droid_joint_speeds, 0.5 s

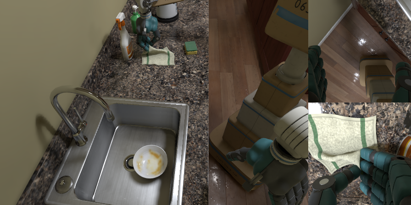R joints 16 58 72 -129 98 -149, 436 -644 949, -7 -7 -100, 74 -67 0, 0, tips 0 -11 178, 43 12 183, 14 12 183, -14 12 183, -43 12 183. L joints 53 15 63 18 -115 99, 653 242 1037, 0 0 -100, 0 -100 0, 156, tips 0 97 180, 43 -93 183, 14 -93 183, -14 -93 183, -43 -93 183. Torso joints 629. Camera 974 258 1650, -32 -56 -77, -81 58 -8

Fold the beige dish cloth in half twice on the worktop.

[0.01, -0.02, 0.00, -0.02, 0.01, 0.01, 1.00, 0.000, 0.000, 0.000, 0.000, 0.000, 0.000, 0.000, 0.000, 0.000, 0.000, 0.000, 0.000, 0.000, 0.000, 0.000, 0.00, 0.00, 0.00, 0.00, 0.00, 0.00, 0.00, 0.000, 0.000, 0.000, 0.000, 0.000, 0.000, 0.000, 0.000, 0.000, 0.000, 0.000, 0.000, 0.000, 0.000, 0.000, 0.000]
